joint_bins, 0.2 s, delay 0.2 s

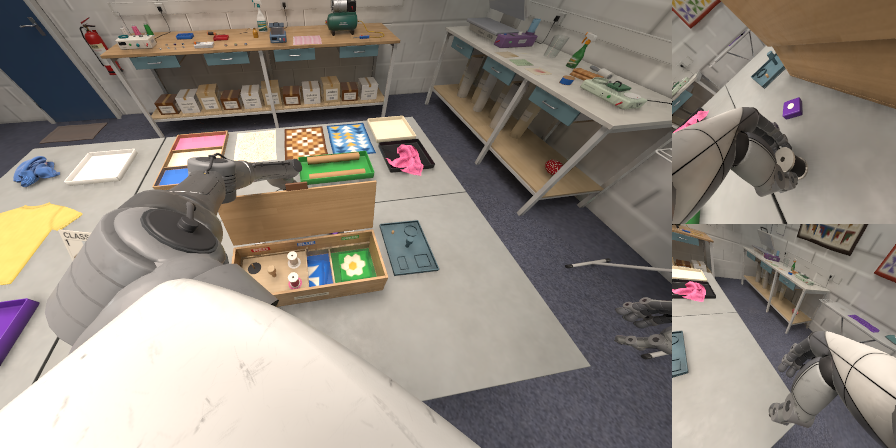R joints 94 93 -135 126 9 -27 123, 546 -370 345, 4 25 -97, 98 -17 0, 49, tips 13 18 134, 25 83 135, 7 84 135, -11 84 131. L joints 35 57 -57 52 122 -50 -87, 569 527 45, -3 5 -100, -50 86 6, 30, tips 15 -27 135, 25 -74 136, 7 -73 136, -11 -73 131. Torso joints 941. Base. Head 36 53. Camera 116 44 831, 49 35 -80, 58 -81 0

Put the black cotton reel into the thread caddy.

128 128 128 128 128 128 128 120 128 128 128 128 128 128 128 128 128 128 128 128 128 128 128 128 128 128 128 33 129 118 126 127 133 127 128 130 128 128 129 128 128 128 128 128 128 128
